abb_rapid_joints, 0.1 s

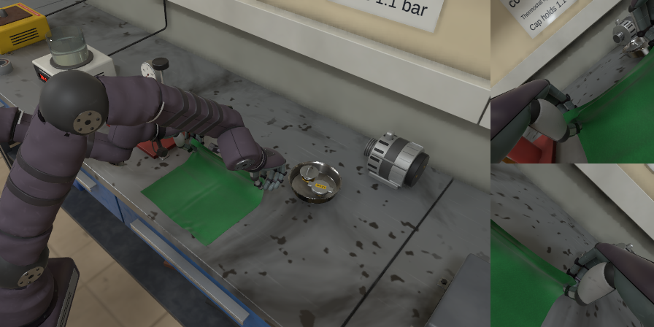R joints 43 9 -12 105 20 13 -39, 361 -692 65, 5 -4 -100, 78 -62 6, 0, tips 16 37 140, 21 48 142, 4 43 141, -13 43 136, -28 45 121. L joints -35 80 32 70 -132 28 94, 530 -509 60, 26 -32 -91, -57 71 -41, 0, tips 15 -34 141, 22 -47 142, 4 -44 142, -13 -42 136, -28 -45 121. Torso joints 530. Camera -406 -609 856, 73 -4 -68, -5 -100 0
T_ROB_R: MoveAbsJ [43.3,8.6,-12.3,104.6,19.8,12.5,-39.1], vmax, fine, tool0;
T_ROB_R: g_MoveTo 0.0;
T_ROB_R: Set_thumb [15.5,36.7,139.5];
T_ROB_R: Set_index [21.3,47.8,142.1];
T_ROB_R: Set_middle [3.8,42.7,141.0];
T_ROB_R: Set_ring [-12.5,42.6,135.9];
T_ROB_R: Set_little [-27.7,44.8,120.8];
T_ROB_L: MoveAbsJ [-35.0,80.4,31.5,69.8,-132.0,27.9,94.5], vmax, fine, tool0;
T_ROB_L: g_MoveTo 0.0;
T_ROB_L: Set_thumb [15.1,-34.2,140.6];
T_ROB_L: Set_index [21.9,-46.8,141.6];
T_ROB_L: Set_middle [4.0,-44.3,141.5];
T_ROB_L: Set_ring [-12.6,-42.4,135.9];
T_ROB_L: Set_little [-27.8,-44.9,120.9];
Set_torso [530.5];

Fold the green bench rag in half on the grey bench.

T_ROB_R: MoveAbsJ [51.4,0.3,-7.1,109.4,38.4,15.7,-61.7], vmax, fine, tool0;
T_ROB_R: Set_thumb [16.3,48.8,135.6];
T_ROB_R: Set_index [19.6,38.2,137.9];
T_ROB_R: Set_middle [4.1,39.7,139.4];
T_ROB_L: MoveAbsJ [-31.9,75.7,34.1,79.5,-138.5,34.2,101.2], vmax, fine, tool0;
T_ROB_L: Set_thumb [15.8,-46.3,136.9];
T_ROB_L: Set_index [20.4,-40.5,138.9];
T_ROB_L: Set_middle [4.6,-40.1,139.8];
T_ROB_L: Set_ring [-12.6,-42.8,136.0];
